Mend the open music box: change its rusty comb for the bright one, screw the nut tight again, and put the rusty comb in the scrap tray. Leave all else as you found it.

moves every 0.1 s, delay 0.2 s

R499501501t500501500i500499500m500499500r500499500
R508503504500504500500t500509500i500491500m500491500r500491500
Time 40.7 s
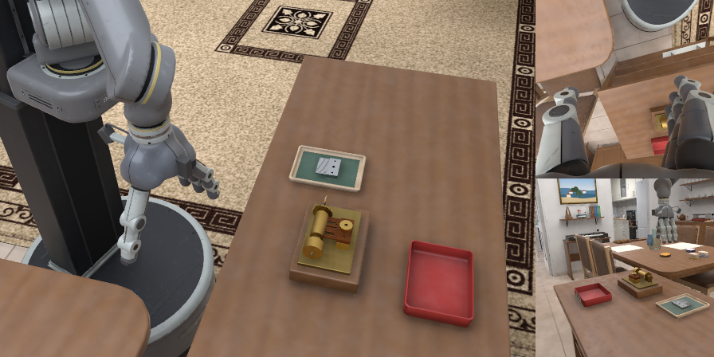C544 R456678411501600504556496583152t500408676i530590678m500590678r470590678e411552485

R523507509500511500500t500512500i500488500m500488500r500488500
R533509512500516500500t500511499i500489499m500489499r500489499
R536508513500517500500t500509499i500490499m500490499r500490499
R536507514499516500500t500507500i500489500m500489500r500489500
R535508514499516500500t500507500i500488500m500488500r500488500
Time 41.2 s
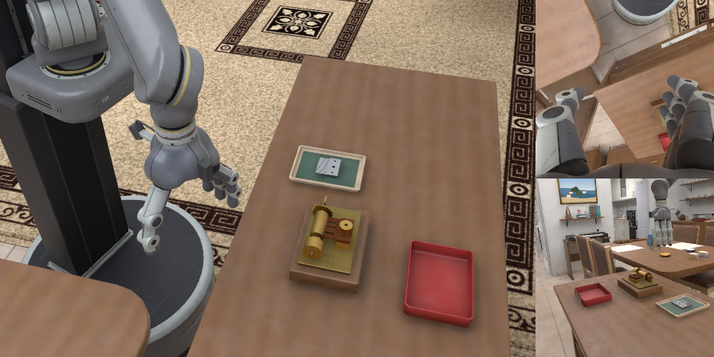C544 R468682415502600504572496569132t500421676i530576678m500576678r470576678e417554483

R534508514500516499500t500507500i500488500m500488500r500488500
R534507514500516499500t500507500i500490500m500490500r500490500
R534508515500516499500t500507499i500495500m500495500r500495500
R534509515500516499500t500508499i500496500m500496500r500496500
R534509513500516499500t500509499i500498500m500498500r500498500
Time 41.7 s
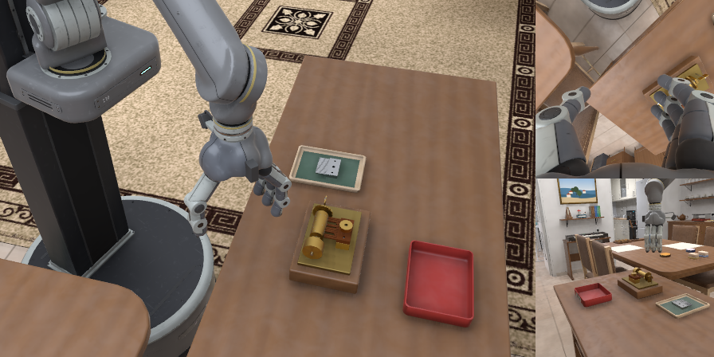C544 R488686423503600503590496543107t500430676i530560678m500560678r470560678e428558482

R534508511500516500500t500503500i500496500m500496500r500496500
R534508512499516500500t500516501i500490500m500490500r500490500
R533508513499516499500t500502500i500498500m500498500r500498500
R532507513500516499500t500515500i500494500m500494500r500494500
R532507512500515499500t500497499i500505500m500505500r500505500
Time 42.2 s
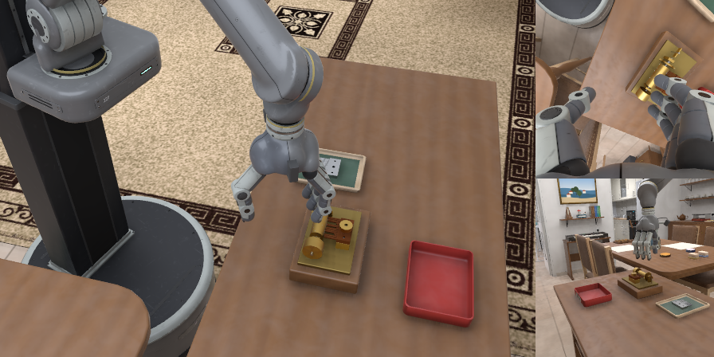C544 R505690429503600502599497516090t500441676i530554678m500554678r470554678e438563482

R533507513500515499500
R533507513500516500500
R533507512499516500500t500496500
R534509512499516499500
R525507510500512499500i500501500m500501500r500501500
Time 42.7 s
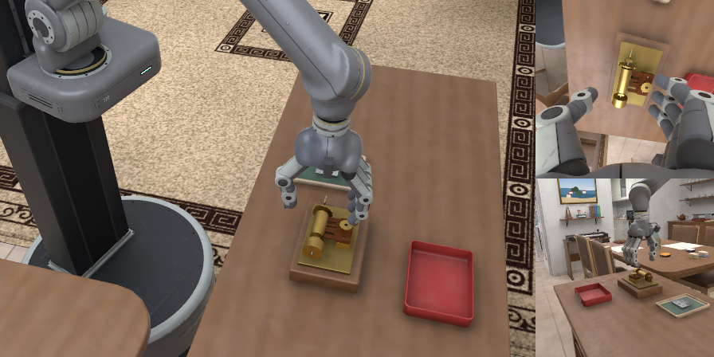C544 R524694436503600501599497484093t500441676i530558678m500558678r470557678e451570484

hold
R500500501
hold
hold
hold
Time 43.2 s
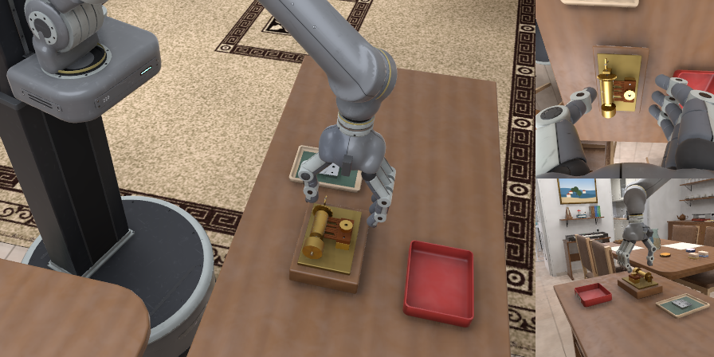C544 R533696439504600501596496471095t500439676i530558678m500558678r470558678e458576485

R498500501
R497500501
hold
hold
hold
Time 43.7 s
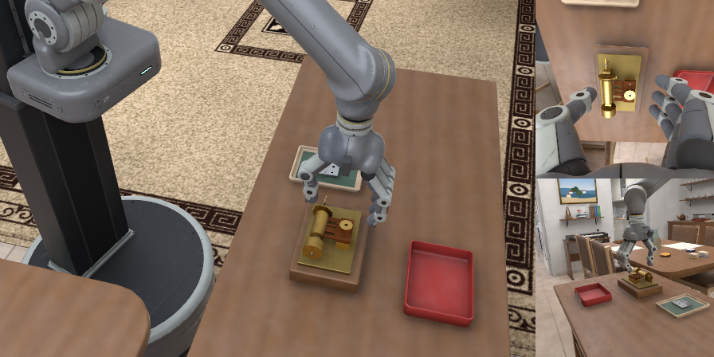C544 R532696439504600501596496471095t500439676i530558678m500558678r470558678e458576485

Rt500498501i500505500m500502501r500505500
Rt500489503i500520500m500511502r500520500
Rt500478503i500547491m500522502r500547491
Rt500475501i500551486m500527500r500551486
Rt500478498i500542483m500522498r500542483
Ri500523487r500523487
Rt500492498i500511492m500504499r500511492
